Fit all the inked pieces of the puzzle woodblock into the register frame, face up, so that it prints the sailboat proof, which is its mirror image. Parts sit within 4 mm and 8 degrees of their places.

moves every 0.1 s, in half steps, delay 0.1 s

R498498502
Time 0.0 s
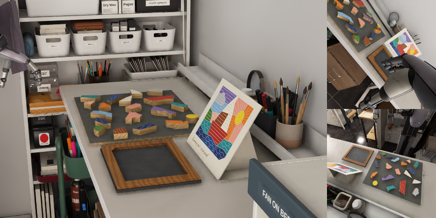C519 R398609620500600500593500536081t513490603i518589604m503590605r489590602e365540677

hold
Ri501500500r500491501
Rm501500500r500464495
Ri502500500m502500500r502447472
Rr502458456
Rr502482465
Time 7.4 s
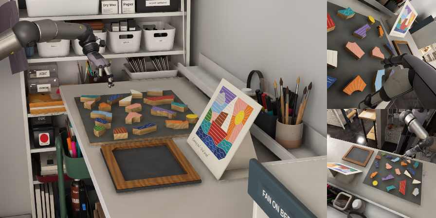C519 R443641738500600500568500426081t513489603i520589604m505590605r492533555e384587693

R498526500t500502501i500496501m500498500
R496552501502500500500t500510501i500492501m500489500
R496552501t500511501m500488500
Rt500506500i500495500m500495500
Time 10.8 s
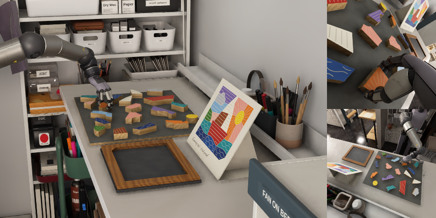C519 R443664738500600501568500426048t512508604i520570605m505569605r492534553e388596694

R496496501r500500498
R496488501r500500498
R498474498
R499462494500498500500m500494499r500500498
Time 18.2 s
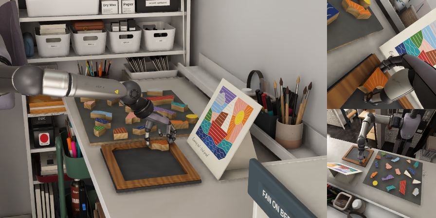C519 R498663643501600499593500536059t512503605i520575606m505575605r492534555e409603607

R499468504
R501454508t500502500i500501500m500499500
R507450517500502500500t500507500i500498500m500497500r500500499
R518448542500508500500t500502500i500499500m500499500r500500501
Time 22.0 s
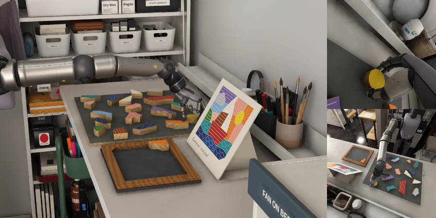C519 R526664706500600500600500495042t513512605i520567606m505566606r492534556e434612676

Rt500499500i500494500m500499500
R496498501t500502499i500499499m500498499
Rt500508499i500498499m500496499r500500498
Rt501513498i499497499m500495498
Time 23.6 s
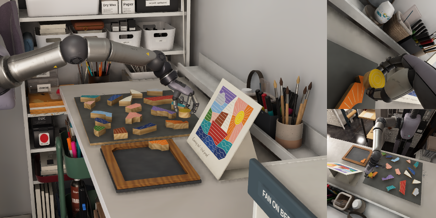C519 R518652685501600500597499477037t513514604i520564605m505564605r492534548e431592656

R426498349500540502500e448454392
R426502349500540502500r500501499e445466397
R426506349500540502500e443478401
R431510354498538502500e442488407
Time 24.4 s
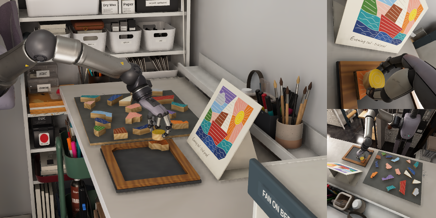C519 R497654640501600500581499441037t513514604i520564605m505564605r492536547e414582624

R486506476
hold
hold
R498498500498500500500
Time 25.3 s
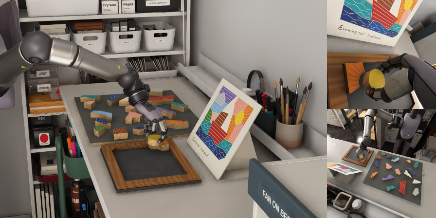C519 R494656635500600500578500437037t513514604i520564605m505564605r492536547e412582620

R498516500
R498516500
R498516500
R498516502
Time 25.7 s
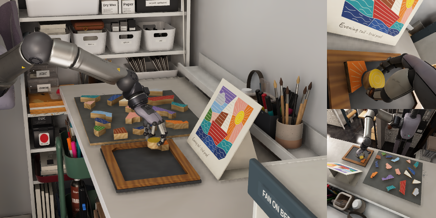C519 R494659635500600500578500437037t513514604i520564605m505564605r492536547e413583620

R498516502
R498516502
R498514502
R500510502
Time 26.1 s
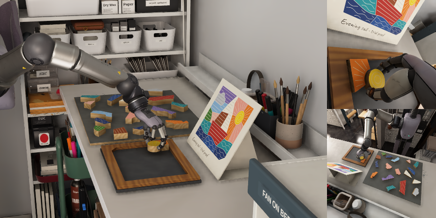C519 R494662635500600500578499437037t513514604i520564605m505564605r492536547e414584621

R501506504t499511499r500501500
R501502506
R501500506
hold
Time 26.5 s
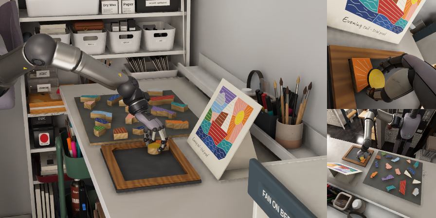C519 R494663635500600500578500437037t512513604i520563605m505564605r492536547e414584621

hold
Rt501512498
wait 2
Rt501506500i500497500m500497500
Rt500499500i500499500m500499500
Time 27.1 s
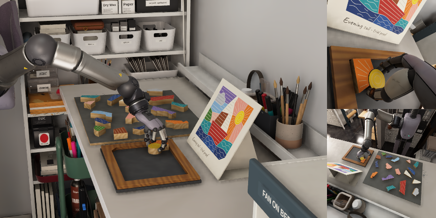C519 R494663635500600500578499437037t512514604i520563605m505564605r492536547e415584622

Rt500498500i500501500m500501500
Rt500498500i500503500m500503500
Rt500497500i500504500m500504500
Rt500497500i500505500m500505500r500499502
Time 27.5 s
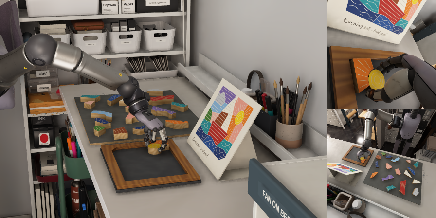C519 R494663635500600500578499437041t512511605i520565605m505565606r492536547e415584622

Rr500499504
Rt501499500r500499504
Rr500499505
Rr500499504
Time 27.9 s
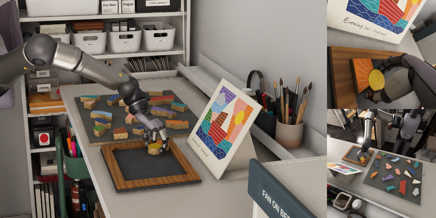C519 R494663635500600500578499437049t512508605i520570605m505570606r492535550e415584622

Rr500499504
hold
hold
R498484500t500503500i500498500m500498500
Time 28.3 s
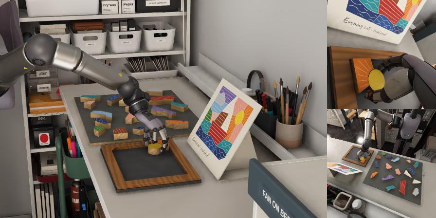C519 R494663635500600500578499437049t512508605i520570605m505570606r492534555e415584622

R498468502t501508499i500496500m500496499r500500498e489496492
R497456507t500502500i500499500m500498500r500499500
R494450517t500499500m500501500r500500501
R488450542r500500501
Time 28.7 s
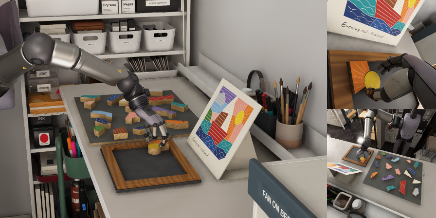C519 R494659636500600500578500437042t513512604i520567605m505567605r492533555e413583621

R484450571500502500500t500498500i500501500m500501500
R475460607e510466545
R469474634500504500500e519468564
R465488650e527472579
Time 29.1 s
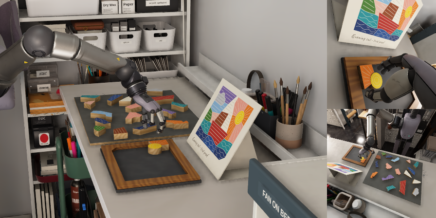C519 R492652648501600500577499436046t513510604i520569605m505569605r492534555e413579625

R462496657500504502500e531476592
R462498659e530480599
R460500659500502500500e527486605
R460500661500502500500e524492610
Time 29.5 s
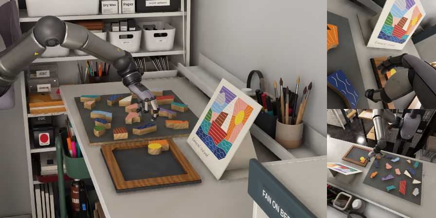C519 R486651673500600500576500435046t513510604i520569605m505569605r492534555e418574639

R460500661500504500500e522498614
R460500661e519506617
R460500661e513512617
R460500661500502500500e507520620
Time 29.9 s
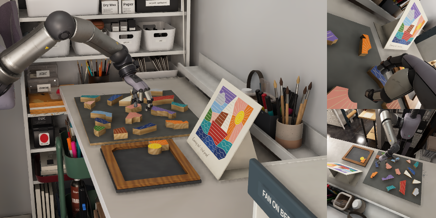C519 R481651698500600499575499433046t513510604i520569605m505569605r492534555e421573657

R460500657500502500500e501528621
R462504647
R466508630502502500500
R474510601502502500500
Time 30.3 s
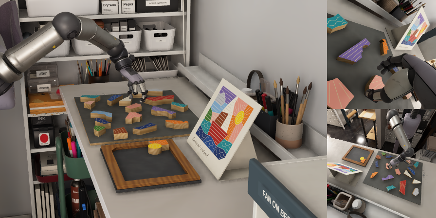C519 R475651723500600499574499433046t513510604i520569605m505569605r492534555e422577677

R482512571
R488508540
R495504519
hold
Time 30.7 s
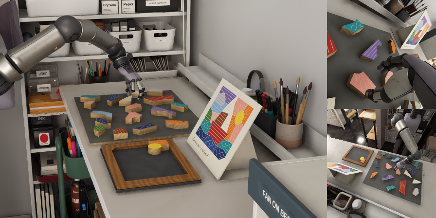C519 R472653734500600500573500432046t513510604i520569605m505569605r492534555e421582688

hold
R498498500
hold
R498508500
R498524500
R498538502
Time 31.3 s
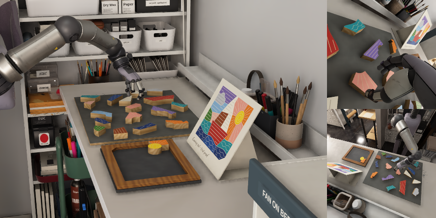C519 R472654735500600500573500432046t513510604i520569605m505569605r492534555e421582689

R498542502e511524505
R498538500
R498532500
R498526500
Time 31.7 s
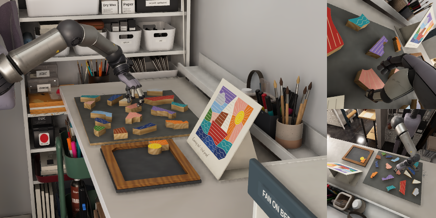C519 R472661735500600500573500432046t513510604i520569605m505569605r492534555e422585690

R498520500
hold
hold
hold
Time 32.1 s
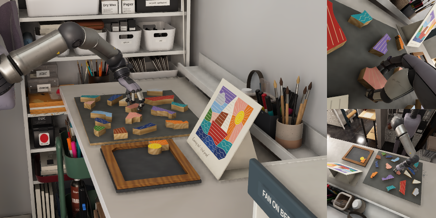C519 R472664735500600500573500432046t513510604i520569605m505569605r492534555e423587690

R498500500
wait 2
Rt500505500i500496500m500496500
Ri500495500m500495500
Rt500505500i500495500m500495500
Rt500504500i500495500m500495500
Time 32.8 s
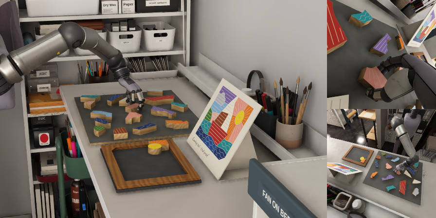C519 R472664735500600500573500432040t513513604i520566605m505566605r492534555e423587690

Rt500504500i500495500m500495500
Rt500499500i500501500m500495500
Rt500503500i500499500m500499500
Rt501508499i499497500m500498499r500500498
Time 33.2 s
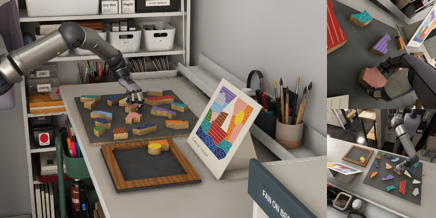C519 R472664735500600500573500432035t513514605i520563605m505561606r492534555e423587690

Rt501514498i499494499m500496498
Rt501512498r500500497
R498496500t500513497i500493498m500493498
R498486500i500493499r500500498
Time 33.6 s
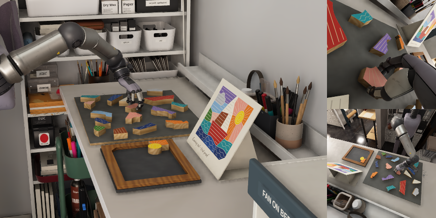C519 R472664735500600500573500432033t513516605i520562605m506561605r492534553e423587690

R498474498r500500498
R499462494500502500500t501512498r500500498
R499456482500504500500
R502452455500508500500r500500498
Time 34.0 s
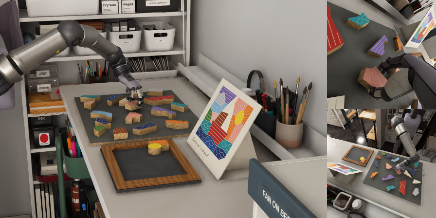C519 R472660735500600500573500432033t512516604i520562605m506561605r492534550e422586690

R505452424500514500500e501458439
R512462385500522500500e506456414
R514476355500528500500m499494499r500501499e506460398
R515488334500530500500e502464389
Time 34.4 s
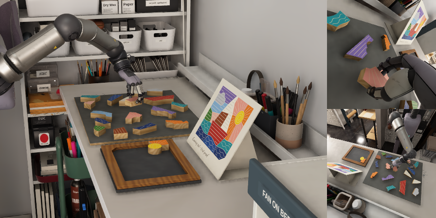C519 R474653722500600500567500426033t512516604i520562605m506561605r492534549e422579681

R516494328500532500500e498472387
R516496326498534500500t502513498r500501499e494480388
R516498326498534502500
R516498326498534502500
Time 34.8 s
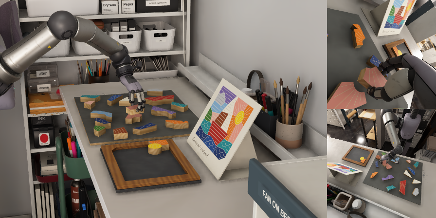C519 R477652694501600500553500415033t513516604i520562605m505561606r492535548e422574663

R516500326500534500500e483498397
R516504326500532500500e482506400
R514508328500532500500e482514406
R514512340498530500500e484518417
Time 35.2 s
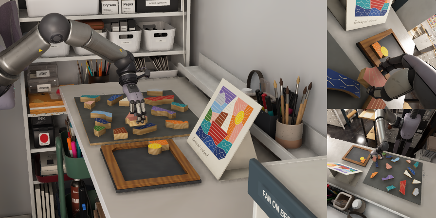C519 R480653665500600501536500407033t513516605i520562605m505561606r492536547e419573646

R512514359498528500500
R509514392498522500500
R505512424498514500500
R502508457
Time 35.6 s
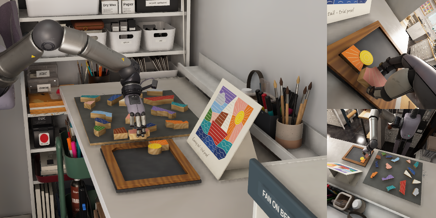C519 R482655643500600500522500402033t513516605i520562605m505561606r492536547e417576634

hold
hold
hold
hold
R498504500
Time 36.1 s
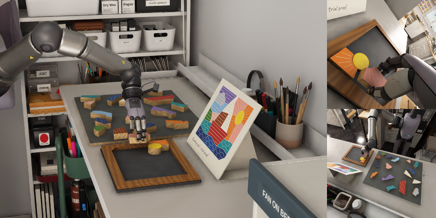C519 R482656639500600500520500402033t513516605i520562605m505561606r492536547e417577632

R500508500
R500512500t500512498r500501499
R500514502
R498516502
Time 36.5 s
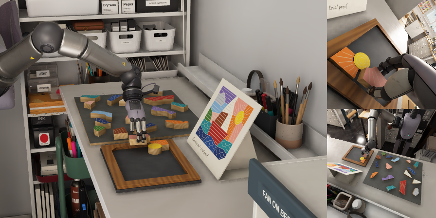C519 R482658639500600500520500402033t513516605i520562605m505561606r492536547e417578633

R498514502
R500510500
R502504498
R504502497
